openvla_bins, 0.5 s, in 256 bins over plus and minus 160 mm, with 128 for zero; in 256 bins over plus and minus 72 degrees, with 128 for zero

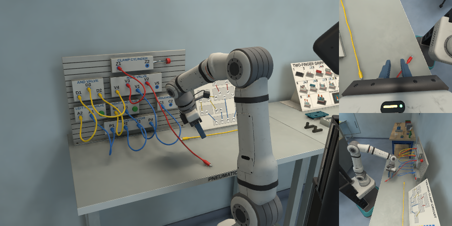R 132 82 1128, 46 80 37, 11 37 -92, 27. Base. Camera 606, 0 -93 -37

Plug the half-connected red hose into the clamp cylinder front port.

144 151 120 128 146 136 63 128 128 128
